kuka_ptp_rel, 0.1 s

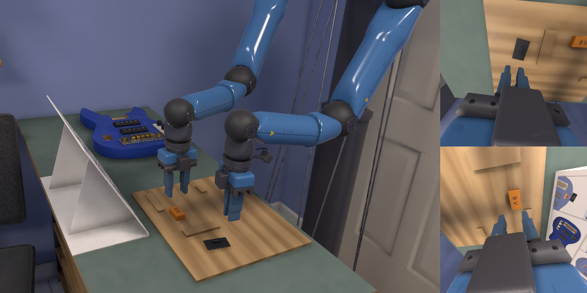R joints -17 28 65 0 -93 -64, 578 -59 78, -1 0 -100, 99 -15 -1, 36. L joints -8 22 79 0 -102 -10, 567 148 108, 0 -1 -100, -30 -95 1, 16. Torso joints 819. Base. Camera 1193 750 652, -63 -67 -40, -75 66 7

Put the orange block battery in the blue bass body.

R: PTP_REL {A1 -0.58, A2 1.49, A3 -3.93, A4 -0.12, A5 2.46, A6 0.84}
L: PTP_REL {A1 0.99, A2 0.41, A3 -0.64, A4 0.24, A5 0.19, A6 -1.83}
